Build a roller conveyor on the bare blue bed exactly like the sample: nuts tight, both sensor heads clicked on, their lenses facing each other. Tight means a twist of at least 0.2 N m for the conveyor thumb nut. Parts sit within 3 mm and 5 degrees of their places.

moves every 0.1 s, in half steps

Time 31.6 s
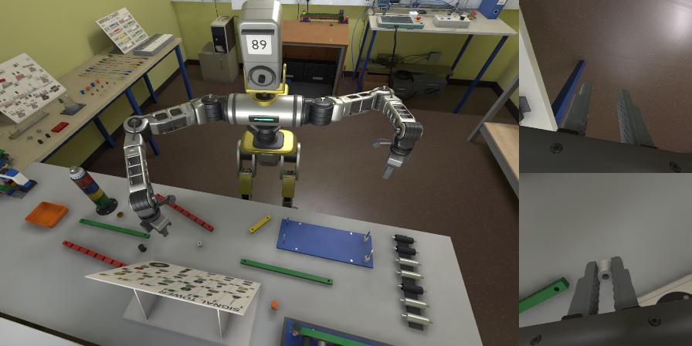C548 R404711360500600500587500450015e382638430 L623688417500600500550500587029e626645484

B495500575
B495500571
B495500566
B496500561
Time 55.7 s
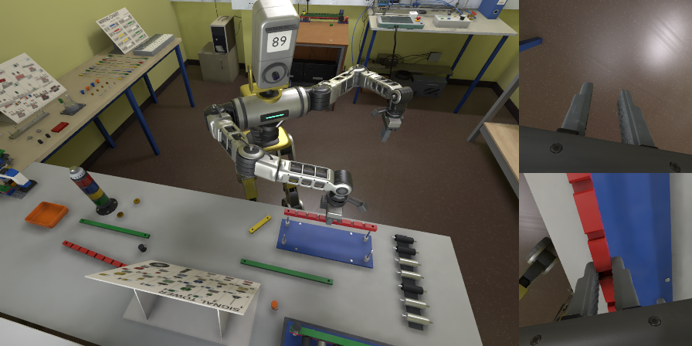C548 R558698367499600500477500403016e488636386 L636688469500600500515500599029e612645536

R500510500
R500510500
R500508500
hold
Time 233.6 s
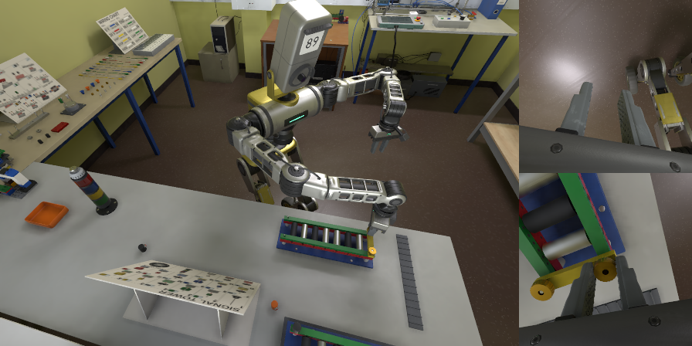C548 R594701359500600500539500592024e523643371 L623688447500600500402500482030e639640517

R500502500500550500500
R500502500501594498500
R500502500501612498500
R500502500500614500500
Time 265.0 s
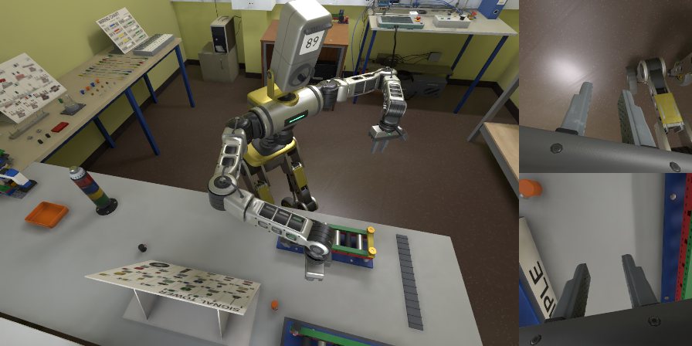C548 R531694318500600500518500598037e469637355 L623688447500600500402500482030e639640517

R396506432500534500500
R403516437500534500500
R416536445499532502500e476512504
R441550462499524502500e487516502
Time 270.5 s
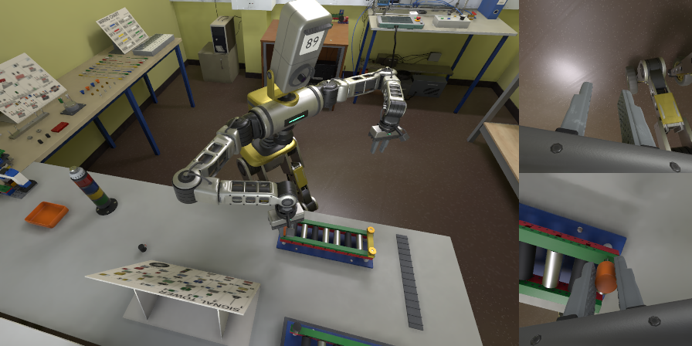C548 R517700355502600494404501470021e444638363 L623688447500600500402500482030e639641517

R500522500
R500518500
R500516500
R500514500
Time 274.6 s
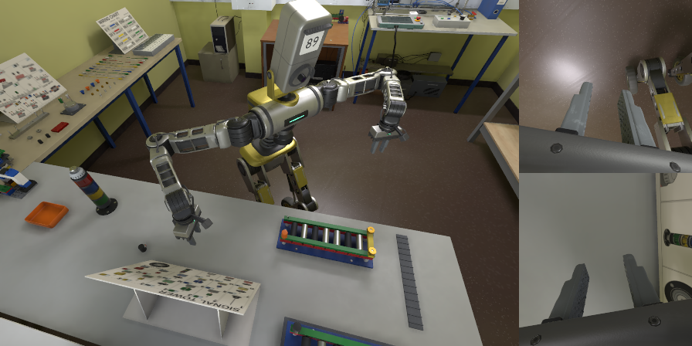C548 R436701353502600498483498401040e403649419 L623688447500600500402500482030e639641517

R375516494501450503500e496504537
R377518495501450503500e498500522
R377518495501450503500e499500509
R377516495501450503500e499496497
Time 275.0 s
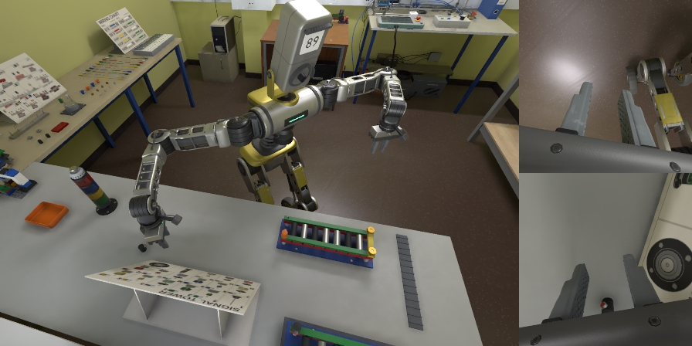C548 R405705352502600499525499403040e403649425 L623688447500600500402500482030e639640517

R378516496501450503500e500496488
R386514494501452503500e502498478
R412512496501464503500
R442508495501476503500
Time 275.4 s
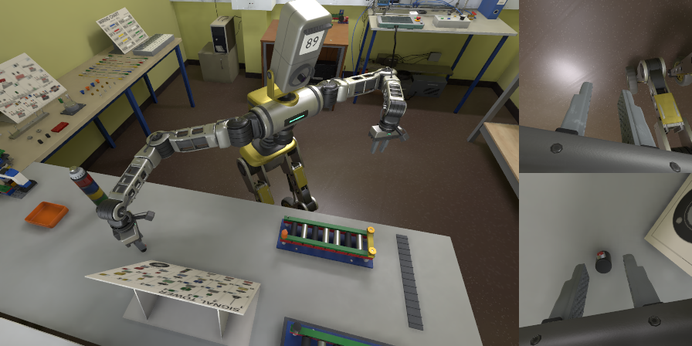C548 R384708352501600500551500414040e403649421 L623688447500600500402500482030e639640517

R473504495501486503500
hold
R501500498499500502500
hold
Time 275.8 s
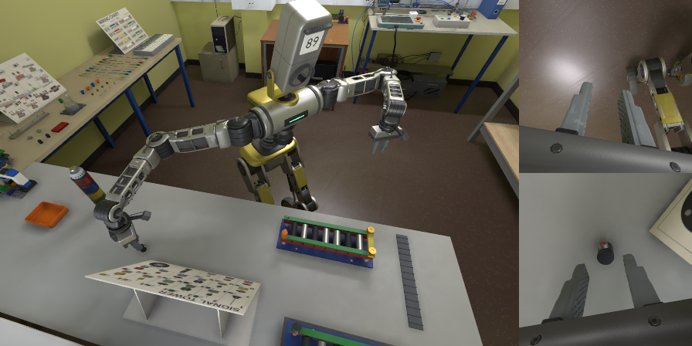C548 R380708352500600500556500417040e403648420 L623688447500600500402500482030e639640517

R500502500
R500514500
R501530498
R501538498
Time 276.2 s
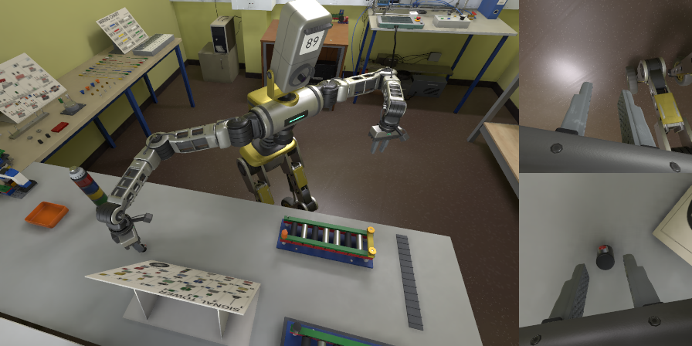C548 R380712352500600500556500417040e403649419 L623688447500600500402500482030e639640517

R500540500
R500538500
R501532498e502512497
R500518500e502512501
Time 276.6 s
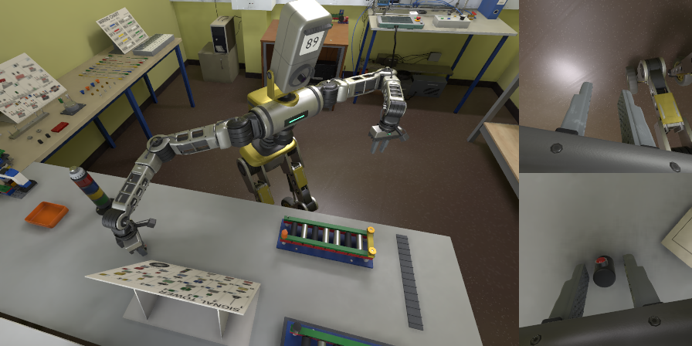C548 R380720351500600500556500417040e403651418 L623688447500600500402500482030e639641517

R499506502
hold
R500500500
R500500500500500500460
hold
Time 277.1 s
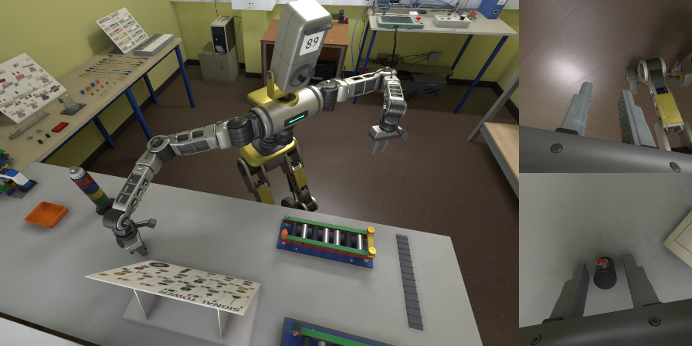C548 R380721352500600500556500417025e404651418 L623688447500600500402500482030e639641517

hold
hold
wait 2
R500478500
R503452499500502500500
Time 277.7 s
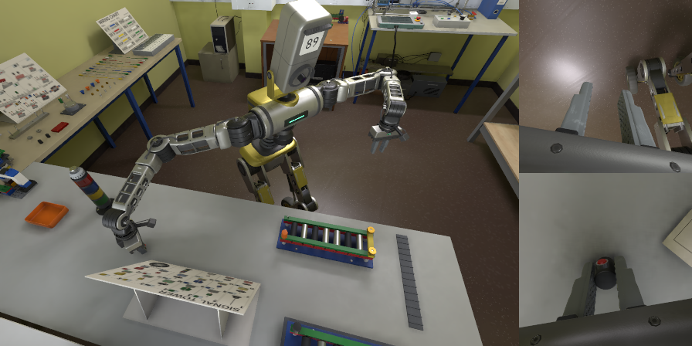C548 R380719352500600500556500417021e403651419 L623688447500600500402500482030e639641517

R509424501500504500500
R524410503500510500500e497484517
R562432509500530500500e497496528
R600464516500550500500
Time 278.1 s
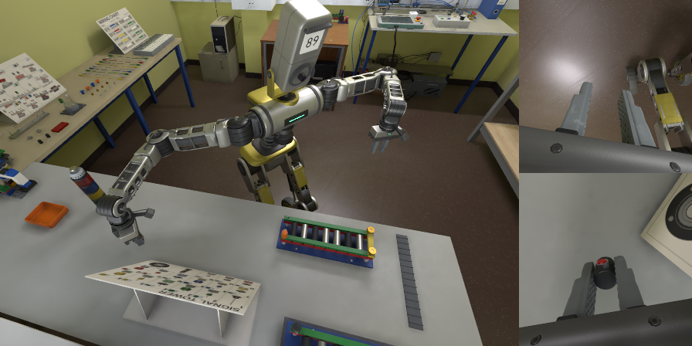C548 R387702352500600500546500411021e403648423 L623688447500600500402500482030e639640517

R619484520501558498500
R623492521499560497500e499504521
R623496521499560497500e501512510
R623494521501560498500e500508500
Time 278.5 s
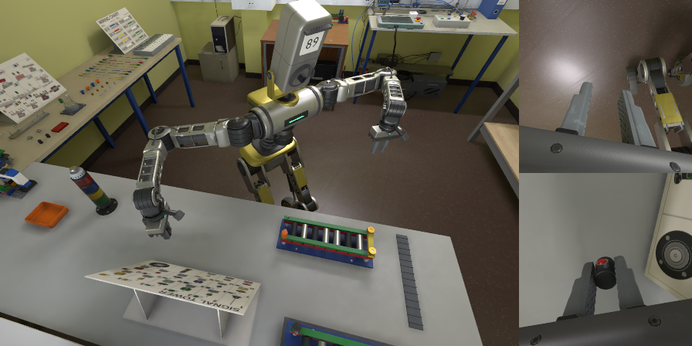C548 R413700357499600499503499400021e402648428 L623688447500600500402500482030e639641517

R623494521501562498500e501504482
R626496520501562498500e500502472
R626496520499560497500e503502460
R624496519499560497500
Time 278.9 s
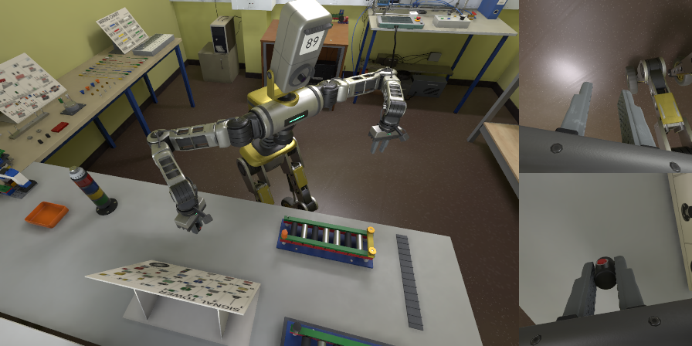C548 R440698361499600500458499409021e403649422 L623688447500600500402500482030e639640517

R624494519499560497500
R625494522501560498500
R623494521501560498500
R623494521501560498500
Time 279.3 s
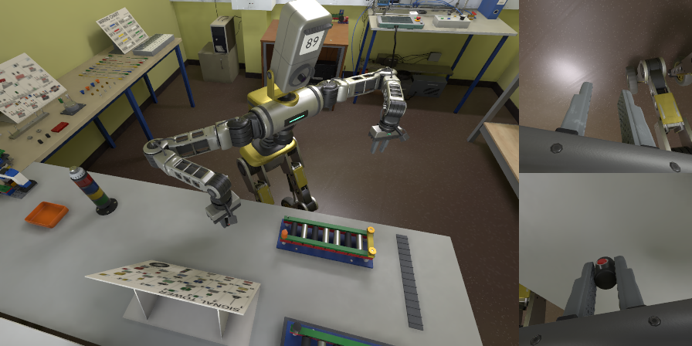C548 R467697366499600500422499437021e407645404 L623688447500600500402500482030e639640517

R623494521499560497500
R623494521499560497500
R621492524501560498500
R621494524501560498500e605474395
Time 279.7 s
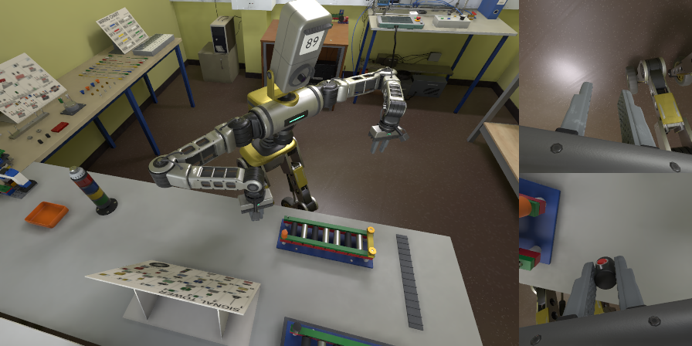C548 R495695370499600500402499478021e423641378 L623688447501600500402501482030e639640517

R617496524501560498500e618468410
R608498523501556498500e615476429
R586504517499542497500
R557508511501528498500
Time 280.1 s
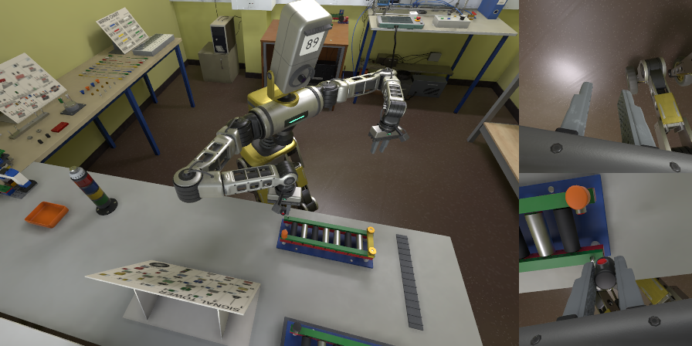C548 R516695375499600500401499514021e447636361 L623688447501600500402501482030e639641517

R527506505501516498500
hold
hold
hold
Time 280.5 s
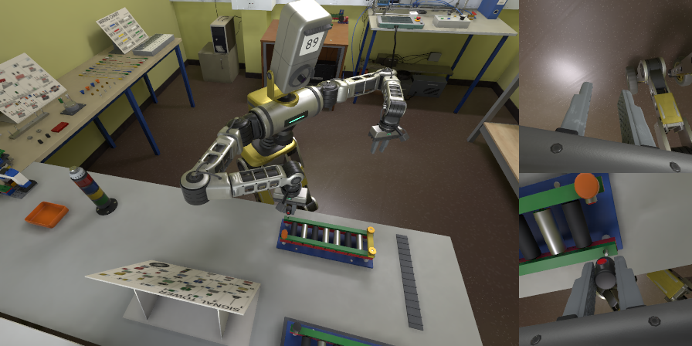C548 R521696376500600500403500524021e451636360 L623688447500600500402500482030e639641517

R498516499500498500500
R497530501
R499528502
R500520500
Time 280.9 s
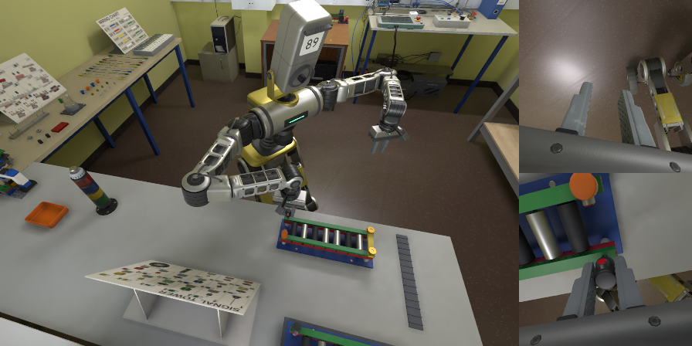C548 R521701376500600500403500523021e451638360 L623688447500600500402500482030e639641517

R500518500
R500518500
R500514500
R500512500
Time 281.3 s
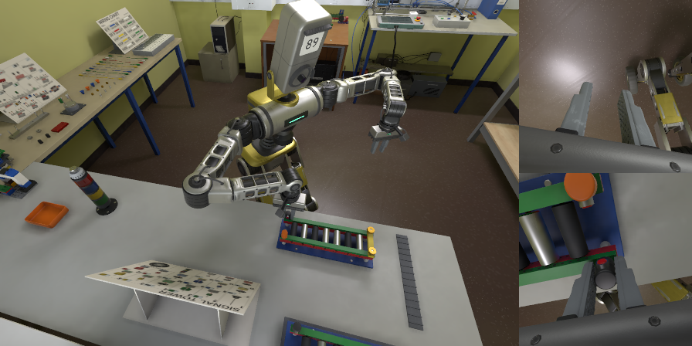C548 R521704376500600500403500523021e451640359 L623688447500600500402500482030e639641517

R500512500
R500514500
R500518500
R500522500
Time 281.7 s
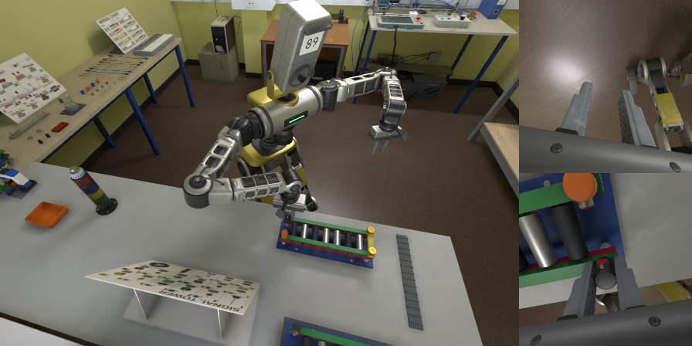C548 R521705376500600500403500523021e451640359 L623688447500600500402500482030e639641517

hold
hold
R500514500
R500506500
R500500500
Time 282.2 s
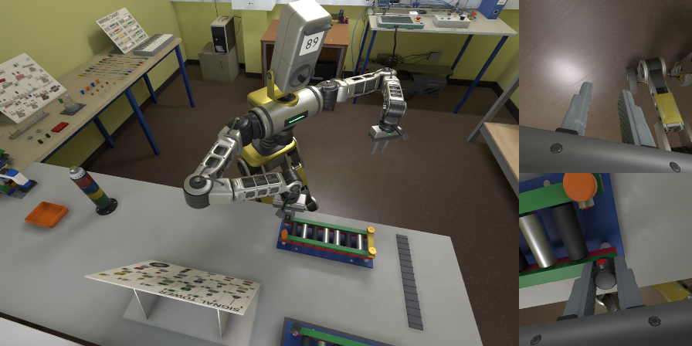C548 R521705376500600500403500523021e451640359 L623688447500600500402500482030e639641517

R500496500
hold
R500494500
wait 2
R500498500
R500500500500498500513
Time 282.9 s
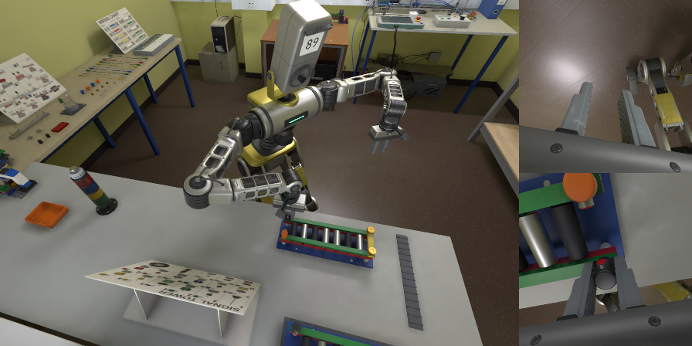C548 R521705376500600500403500523021e451640359 L623688447500600500402500482030e639641517

hold
hold
hold
R500498500
R500482500
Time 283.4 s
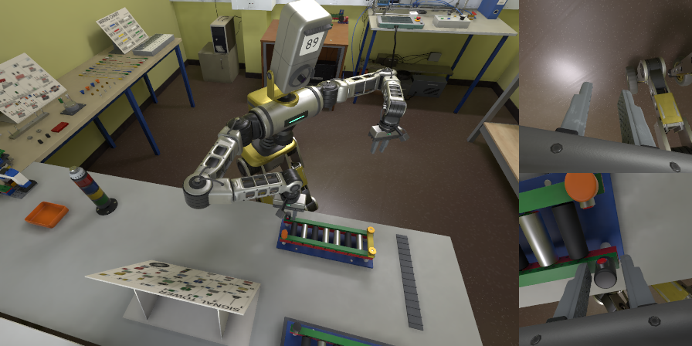C548 R521704376500600500403500522034e451640359 L623688447500600500402500482030e639641517

R497464498
R485442491
R469426481e458470519
R444436466
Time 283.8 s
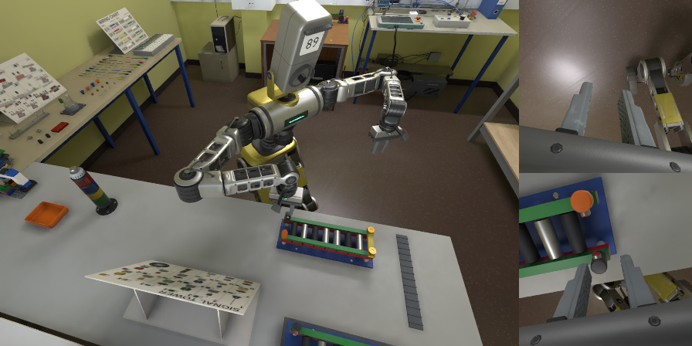C548 R516691373501600500403501522034e446636362 L623688447500600500402500482030e639641517

R421456452
R414466448
R421468452
R440476464
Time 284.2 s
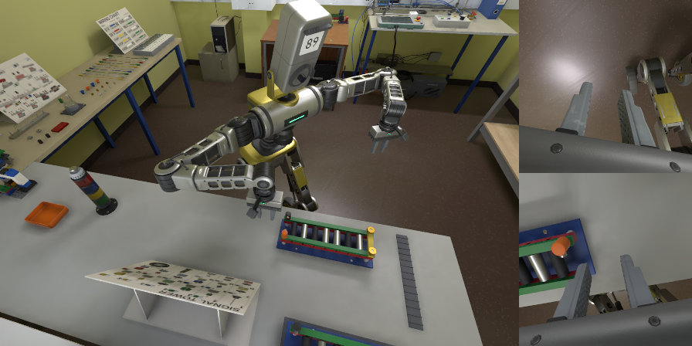C548 R498683362501600500403501522034e428637373 L623688447500600500402500482030e639641517

R461486476
R480494486
R496498495499502502500
hold
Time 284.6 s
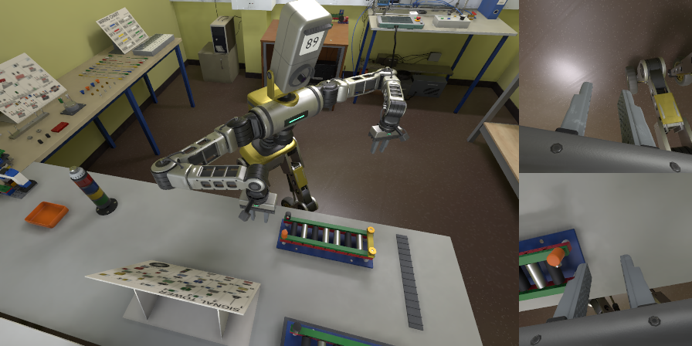C548 R495682360500600500403500523034e425638376 L623688447500600500402500482030e639641517

R500500500
R500500500500500500540
R500500500500500500540
R500500500500500500540
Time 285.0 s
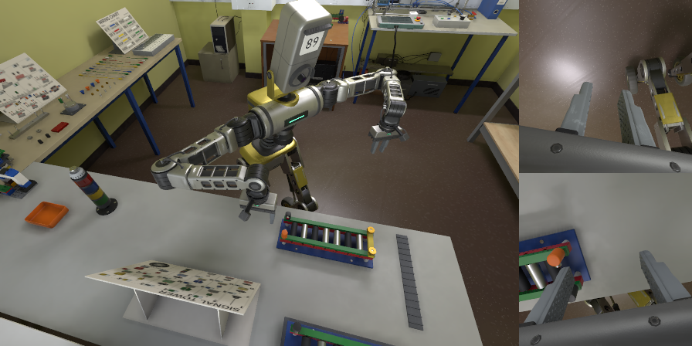C548 R495682360500600500403500523074e425638376 L623688447500600500402500482030e639641517

R500500500500500500526
hold
hold
hold
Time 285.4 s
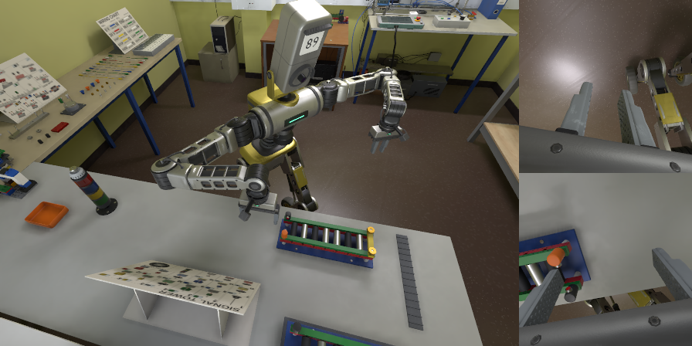C548 R495682360500600500403500523100e425638376 L623688447500600500402500482030e639641517

hold
hold
hold
hold
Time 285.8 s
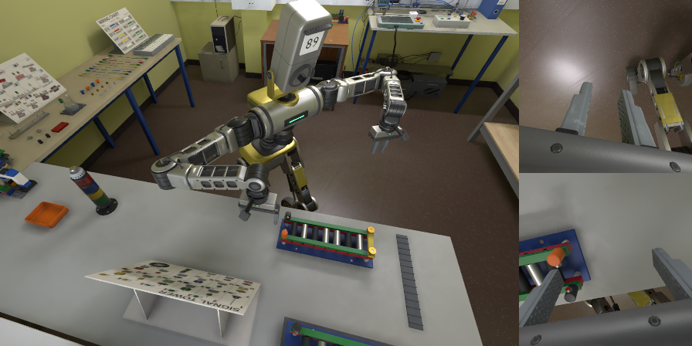C548 R495682360500600500403500523100e425638376 L623688447500600500402500482030e639641517

hold
hold
hold
hold
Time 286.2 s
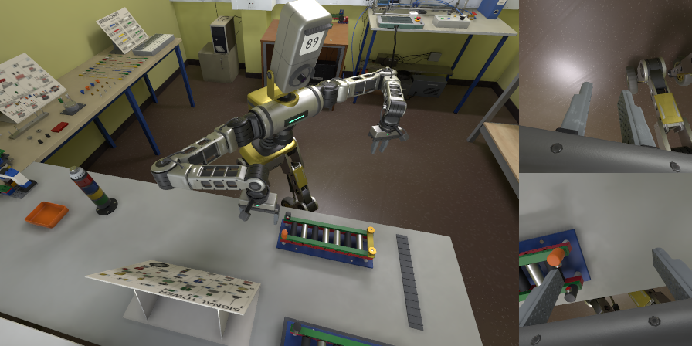C548 R495682360500600500403500523100e425638376 L623688447500600500402500482030e639641517

done
